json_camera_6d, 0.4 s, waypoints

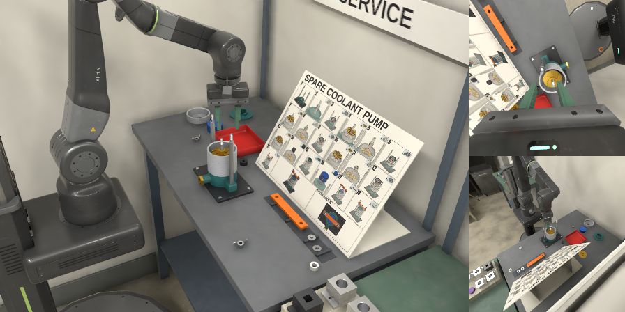R -18 -88 1319, 0 83 56, -100 6 -8, 40. Base. Camera 873, 0 -83 -55
{"arm": {"position": [-0.018, -0.088, 1.319], "rotation": [0.094, 0.555, -0.827, -0.996, 0.055, -0.077], "gripper": 0.040}, "base": [0.000, 0.000, 0.000]}

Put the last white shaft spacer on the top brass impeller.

{"arm": {"position": [0.038, -0.051, 1.244], "rotation": [0.020, 0.553, -0.833, -1.000, 0.012, -0.016], "gripper": 0.040}, "base": [0.000, 0.000, 0.000]}
